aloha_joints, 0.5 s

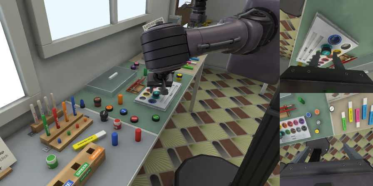R joints 140 42 -121 121 -77 33 156, 406 -179 263, -1 0 -100, 10 -99 0, 110. L joints 94 75 -121 133 -38 -18 87, 395 171 58, 34 -37 -86, 73 68 0, 41. Torso joints 707. Base. Camera -38 848 529, 53 -67 -52, -77 -64 4
[1.646, 1.315, -2.104, 2.315, -0.655, -0.314, 1.519, 0.37, 2.448, 0.740, -2.116, 2.103, -1.339, 0.579, 2.724, 1.00, 0.707, 0.000, 0.000, 0.000]

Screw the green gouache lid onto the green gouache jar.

[1.765, 1.417, -2.009, 2.398, -1.027, -0.199, 1.642, 0.42, 2.448, 0.740, -2.116, 2.104, -1.339, 0.579, 2.724, 1.00, 0.707, 0.000, 0.000, 0.000]
